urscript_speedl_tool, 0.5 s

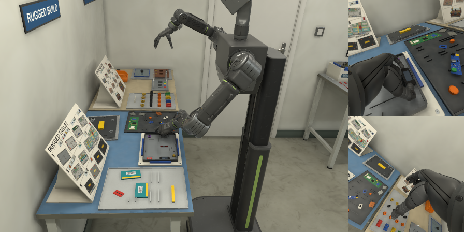R -49 412 1712, 0 100 0, -100 0 -5, 81, tips 13 -10 103, 18 89 104, 3 89 105, -11 90 102, -24 88 86. L -31 848 1421, -5 89 46, 100 2 7, 30, tips 14 -12 91, 13 -69 91, 6 -38 52, -9 -35 47, -18 -35 43. Base. Camera 875, 1 46 89, 100 -3 0

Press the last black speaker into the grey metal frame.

speedl(in_tool([0.000, 0.000, 0.000, 0.00, 0.00, 0.00]), a=5) # right
rq_move(0) # right
set_thumb([0.000, 0.000, 0.000]) # right
set_index([0.000, 0.000, 0.000]) # right
set_middle([0.000, 0.000, 0.000]) # right
set_ring([0.000, 0.000, 0.000]) # right
set_little([0.000, 0.000, 0.000]) # right
speedl(in_tool([-0.003, 0.000, 0.008, 0.00, 0.00, 0.00]), a=5) # left
rq_move(210) # left
set_thumb([0.000, 0.000, 0.000]) # left
set_index([0.000, 0.000, 0.000]) # left
set_middle([0.000, 0.000, 0.000]) # left
set_ring([0.000, 0.000, 0.000]) # left
set_little([0.000, 0.000, 0.000]) # left
set_base([0.000, 0.000, 0.000])
